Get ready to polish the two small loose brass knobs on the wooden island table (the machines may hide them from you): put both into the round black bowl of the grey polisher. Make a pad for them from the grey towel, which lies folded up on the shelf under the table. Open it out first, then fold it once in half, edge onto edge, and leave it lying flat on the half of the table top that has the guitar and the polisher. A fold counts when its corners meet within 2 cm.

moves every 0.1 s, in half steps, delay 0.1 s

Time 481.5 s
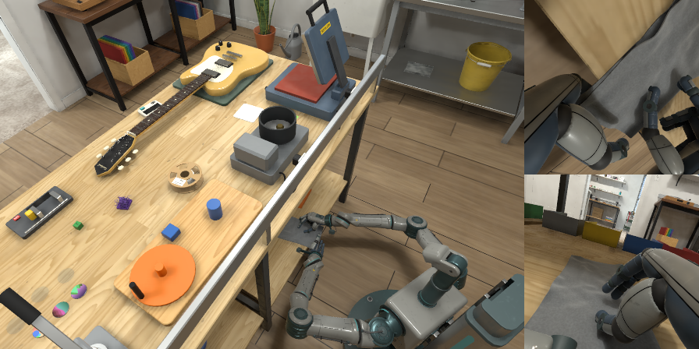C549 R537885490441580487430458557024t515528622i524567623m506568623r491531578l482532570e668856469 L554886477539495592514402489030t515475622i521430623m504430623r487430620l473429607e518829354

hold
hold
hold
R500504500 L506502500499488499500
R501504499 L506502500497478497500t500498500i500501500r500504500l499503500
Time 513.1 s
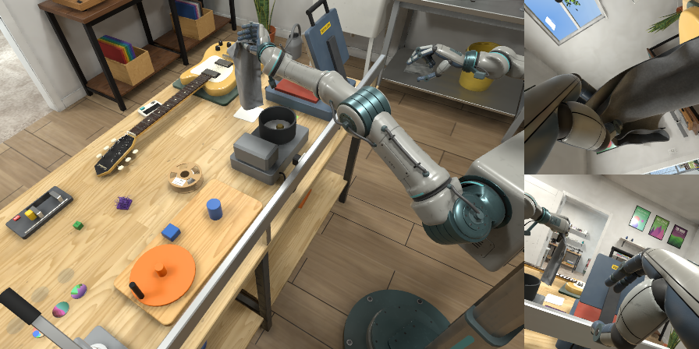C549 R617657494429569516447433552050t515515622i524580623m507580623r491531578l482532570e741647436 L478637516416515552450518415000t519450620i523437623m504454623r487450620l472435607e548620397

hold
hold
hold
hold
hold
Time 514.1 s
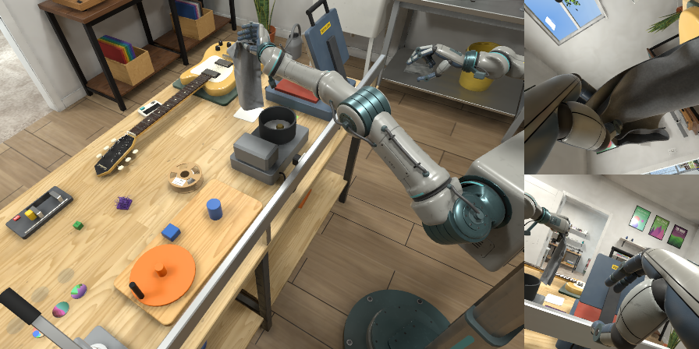C549 R617657494429569516447433552050t515515622i524580623m507580623r491531578l482532570e741647436 L477637516416515552450518415000t519450620i523437623m504454623r487450620l472435607e548620397

hold
hold
hold
hold
hold
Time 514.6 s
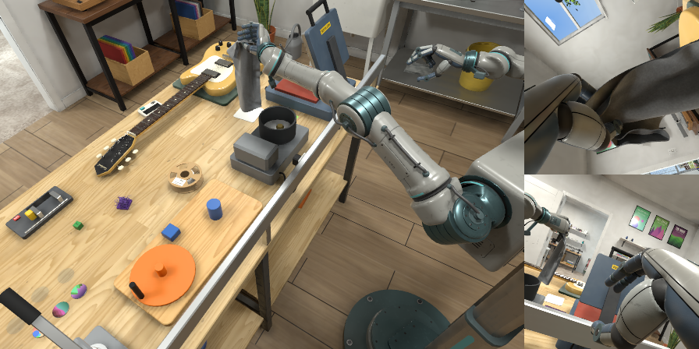C549 R617657494429569516447433552050t515515622i524580623m507580623r491531578l482532570e741647436 L477637516416515552450518415000t519450620i523437623m504454623r487450620l472435607e548620397

hold
hold
hold
hold
hold
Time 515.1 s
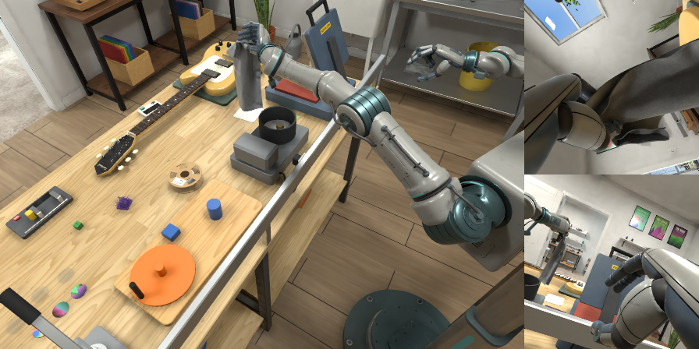C549 R617657494429569516447433552050t515515622i524580623m507580623r491531578l482532570e741647436 L477637516416515552450518415000t519450620i523437623m504454623r487450620l472435607e548620397

hold
hold
hold
hold
hold
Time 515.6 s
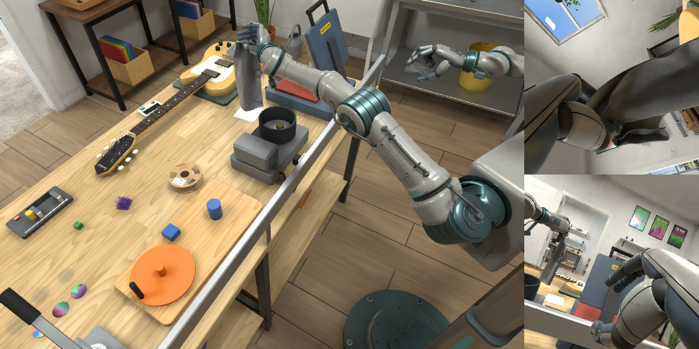C549 R617657494429569516447433552050t515515622i524580623m507580623r491531578l482532570e741647436 L477637516416515552450518415000t519450620i523437623m504454623r487450620l472435607e548620397

hold
hold
hold
hold
hold
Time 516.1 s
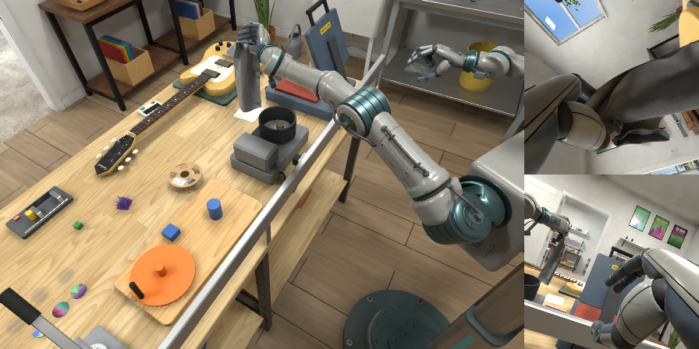C549 R617657494429569516447433552050t515515622i524580623m507580623r491531578l482532570e741647436 L477637516416515552450518415000t519450620i523437623m504454623r487450620l472435607e548620397

hold
hold
hold
hold
hold
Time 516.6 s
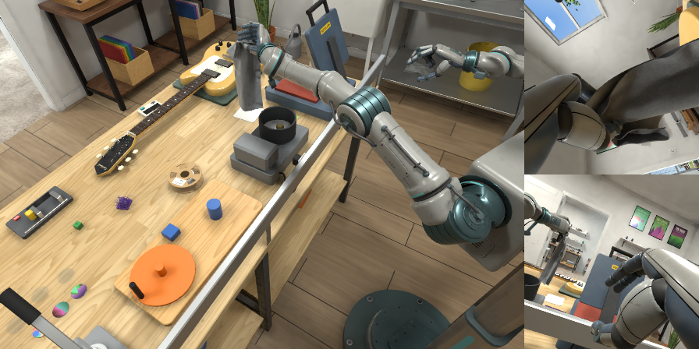C549 R617657494429569516447433552050t515515622i524580623m507580623r491531578l482532570e741647436 L477637516416515552450518415000t519450620i523437623m504454623r487450620l472435607e548620397

hold
hold
hold
hold
hold
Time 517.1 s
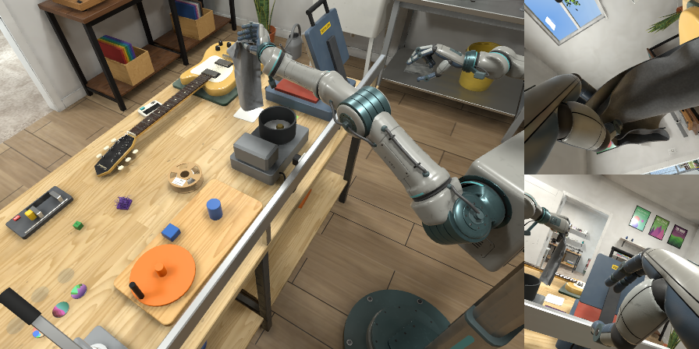C549 R617657494429569516447433552050t515515622i524580623m507580623r491531578l482532570e741647436 L477637516416515552450518415000t519450620i523437623m504454623r487450620l472435607e548620397

hold
hold
hold
hold
hold
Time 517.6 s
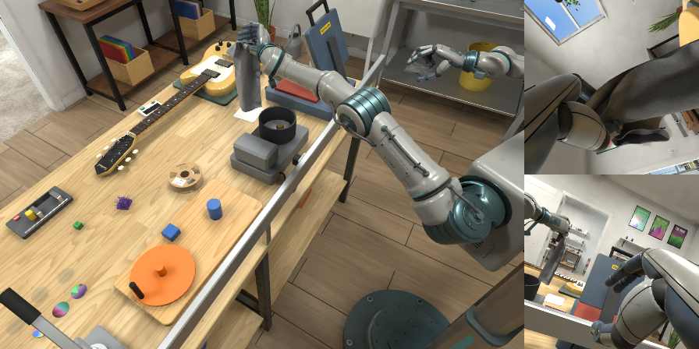C549 R617657494429569516447433552050t515515622i524580623m507580623r491531578l482532570e741647436 L477637516416515552450518415000t519450620i523437623m504454623r487450620l472435607e548620397

hold
hold
hold
hold
hold
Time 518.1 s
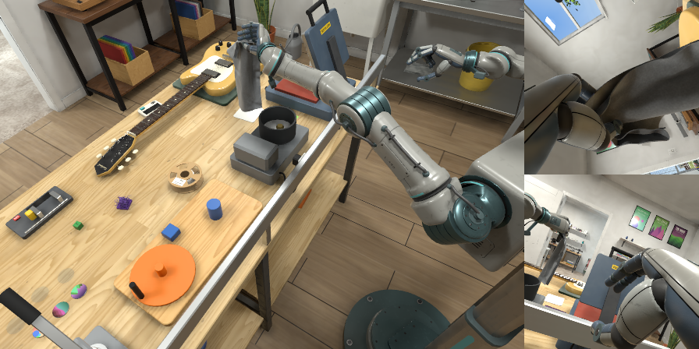C549 R617657494429569516447433552050t515515622i524580623m507580623r491531578l482532570e741647436 L477637516416515552450518415000t519450620i523437623m504454623r487450620l472435607e548620397

hold
hold
hold
hold
hold
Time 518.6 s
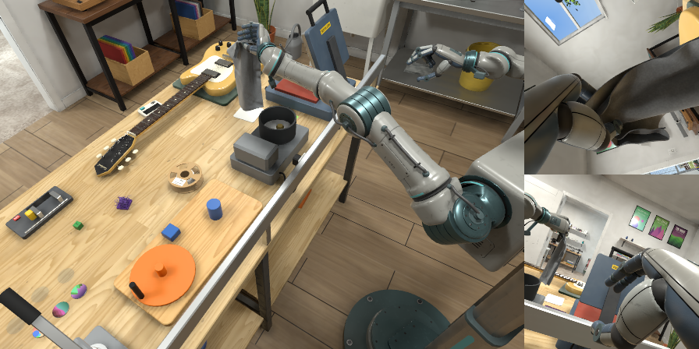C549 R617657494429569516447433552050t515515622i524580623m507580623r491531578l482532570e741647436 L477637516416515552450518415000t519450620i523437623m504454623r487450620l472435607e548620397

hold
hold
hold
hold
hold
hold
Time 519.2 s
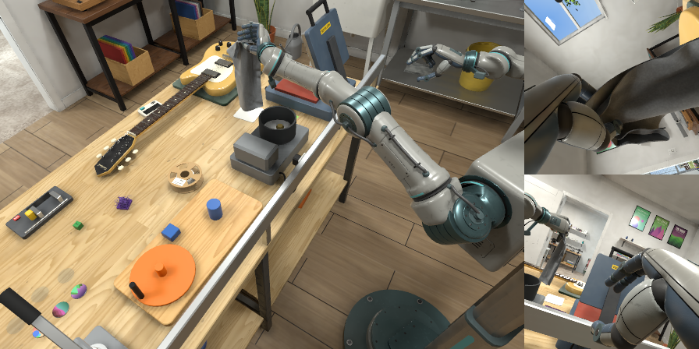C549 R617657494429569516447433552050t515515622i524580623m507580623r491531578l482532570e741647436 L477637516416515552450518415000t519450620i523437623m504454623r487450620l472435607e548620397

hold
hold
hold
hold
hold
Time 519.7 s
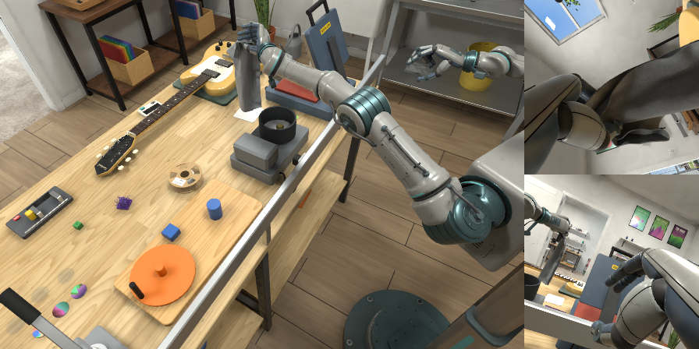C549 R617657494429569516447433552050t515515622i524580623m507580623r491531578l482532570e741647436 L477637516416515552450518415000t519450620i523437623m504454623r487450620l472435607e548620397

hold
L500504500
L502522506497502500500
L500540513493504498500
L498552517495506496500
L498558517498506497500
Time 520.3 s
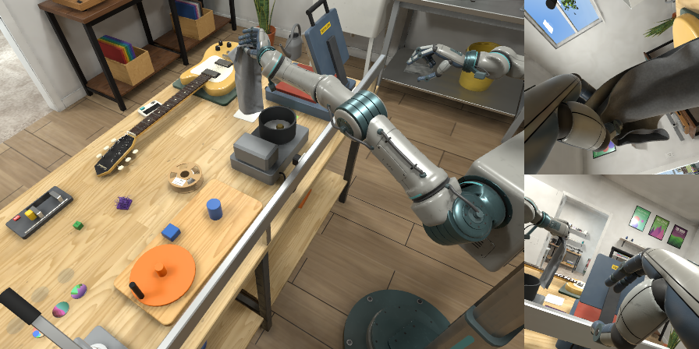C549 R617657494429569516447433552050t515515622i524580623m507580623r491531578l482532570e741647436 L477643518417518553449516416000t519450620i523437623m504454623r487450620l472435607e547623398

L500558513496506498500
L500550507494506499500
L492544496
L484542485
L474538469499500498500
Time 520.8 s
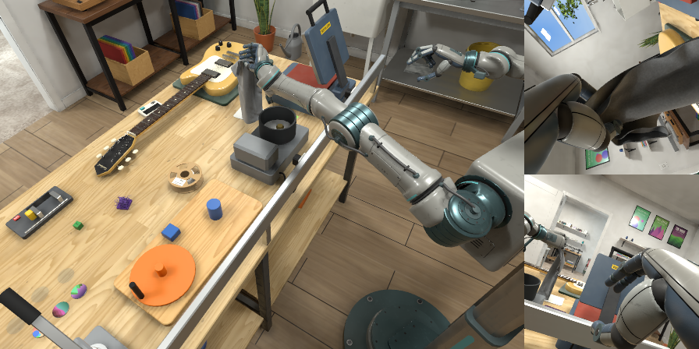C549 R617657494429569516447433552050t515515622i524580623m507580623r491531578l482532570e741647436 L476658519420520556445514417000t519450620i523437623m504454623r487450620l472435607e544634400

L470538457494500499500
L465540446492500499500
L461544442490500500500e470488467
L458552434490500500500
L457558432490502500500
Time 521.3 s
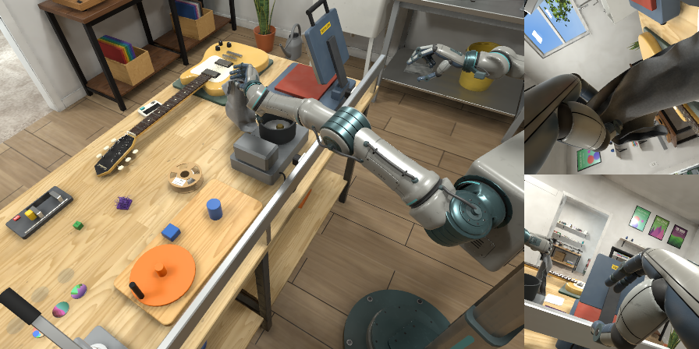C549 R617657494429569516447433552050t515515622i524580623m507580623r491531578l482532570e741647436 L467669506420524555445508417000t519450620i523437623m504454623r487450620l472435607e539631394

L456566431487504500500
L454568432484504499500
L455570434482506499500
L457570435480508497500
L462562443482506496500
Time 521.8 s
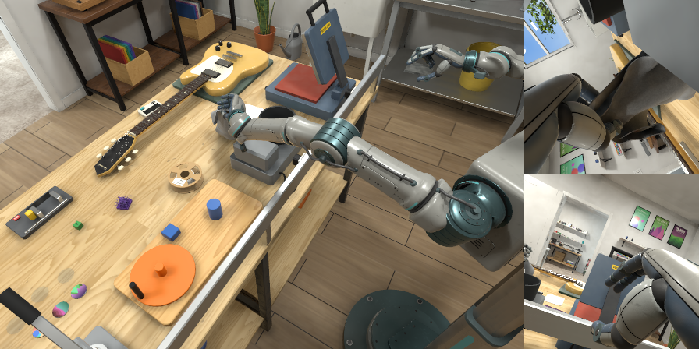C549 R617657494429569516447433552050t515515622i524580623m507580623r491531578l482532570e741647436 L454689486423533555441496419000t519450620i523437623m504454623r487450620l472435607e532635388

L468554451484504495500
L476542465489500496500
L485528476493500498500
L493514488496500501500
hold
